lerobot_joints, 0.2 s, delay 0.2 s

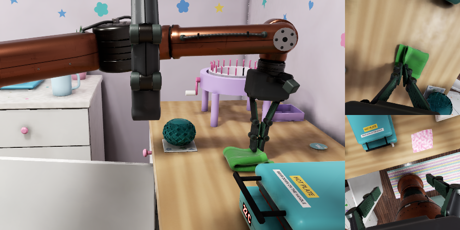R joints 134 45 -81 85 -57 98 -109, 510 26 1041, 0 0 -100, 0 -100 0, 138. L joints 98 55 -72 45 94 -98 -77, 797 446 808, -9 0 -100, -100 -2 9, 4. Torso joints 181. Camera 504 -363 1145, 9 95 -30, 100 -9 1
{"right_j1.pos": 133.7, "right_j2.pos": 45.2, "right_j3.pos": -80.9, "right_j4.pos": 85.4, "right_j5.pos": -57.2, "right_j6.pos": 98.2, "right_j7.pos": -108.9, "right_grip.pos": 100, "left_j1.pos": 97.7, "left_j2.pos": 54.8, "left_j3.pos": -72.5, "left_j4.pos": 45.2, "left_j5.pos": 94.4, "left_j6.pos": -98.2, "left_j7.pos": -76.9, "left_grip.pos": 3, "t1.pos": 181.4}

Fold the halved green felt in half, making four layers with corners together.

{"right_j1.pos": 133.9, "right_j2.pos": 45.2, "right_j3.pos": -80.9, "right_j4.pos": 85.3, "right_j5.pos": -57.2, "right_j6.pos": 98.3, "right_j7.pos": -108.9, "right_grip.pos": 100, "left_j1.pos": 97.6, "left_j2.pos": 69.2, "left_j3.pos": -72.1, "left_j4.pos": 70.5, "left_j5.pos": 98.5, "left_j6.pos": -96.4, "left_j7.pos": -65.3, "left_grip.pos": 0, "t1.pos": 180.6}
